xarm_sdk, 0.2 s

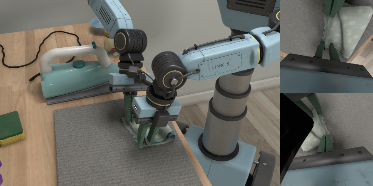R 511 -197 36, 44 22 -87, 69 -70 17, 1. L 561 -121 34, 18 -17 -97, -74 62 -25, 20. Camera 1041 114 618, -69 -36 -63, -47 88 0
right.set_servo_cartesian([510.7, -196.7, 36.0, 168.7, -27.5, 50.0])
right.set_gripper_position(11)
left.set_servo_cartesian([561.3, -120.9, 34.2, -165.6, -1.0, -130.3])
left.set_gripper_position(154)

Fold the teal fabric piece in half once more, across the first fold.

right.set_servo_cartesian([512.8, -198.6, 36.9, 168.6, -27.5, 50.1])
right.set_gripper_position(158)
left.set_servo_cartesian([563.1, -122.9, 35.3, -165.7, -1.0, -130.3])
left.set_gripper_position(164)
